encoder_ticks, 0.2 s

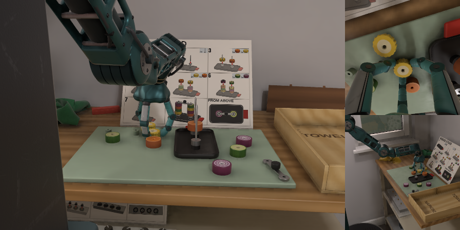R joints 16 40 56 35 -75 118, 621 -87 27, 0 0 -100, -72 -69 0, 37, tips 0 -25 152, 24 14 152, -24 14 152. Torso joints 714. Camera -232 -166 331, 96 3 -28, 3 -100 0
2226,2497,2685,2448,1189,3387,37,0,-25,152,24,14,152,-24,14,152,714

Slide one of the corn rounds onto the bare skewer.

2226,2498,2690,2447,1186,3390,22,0,-13,147,9,5,145,-9,6,146,714
